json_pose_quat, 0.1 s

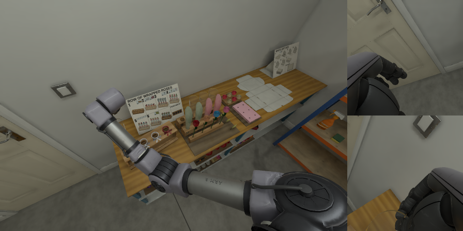R 684 -139 410, -5 0 -100, 100 2 -5, 0, tips 15 42 124, 21 54 125, 5 51 125, -12 43 55, -28 40 51. L 476 359 253, 0 0 -100, -100 0 0, 96, tips 15 12 123, 26 -105 124, 5 -106 125, -16 -106 122, -40 -102 103. Base. Head -48 52. Camera 210 -56 944, 41 -46 -79, -74 -67 0
{"right": {"position": [0.684, -0.139, 0.410], "rotation": [0.016, -0.699, -0.715, 0.018], "gripper": 0.000, "thumb": [0.015, 0.042, 0.124], "index": [0.021, 0.054, 0.125], "middle": [0.005, 0.051, 0.125], "ring": [-0.012, 0.043, 0.055], "little": [-0.028, 0.040, 0.051]}, "left": {"position": [0.476, 0.359, 0.253], "rotation": [0.000, 0.707, -0.707, 0.000], "gripper": 0.096, "thumb": [0.015, 0.012, 0.123], "index": [0.026, -0.105, 0.124], "middle": [0.005, -0.106, 0.125], "ring": [-0.016, -0.106, 0.122], "little": [-0.040, -0.102, 0.103]}, "base": [0.000, 0.000, 0.000], "head": [-0.839, 0.908]}

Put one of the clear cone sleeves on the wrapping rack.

{"right": {"position": [0.685, -0.139, 0.406], "rotation": [0.016, -0.690, -0.724, 0.018], "thumb": [0.016, 0.052, 0.120], "index": [0.021, 0.049, 0.123], "middle": [0.005, 0.047, 0.123], "little": [-0.027, 0.040, 0.051]}}
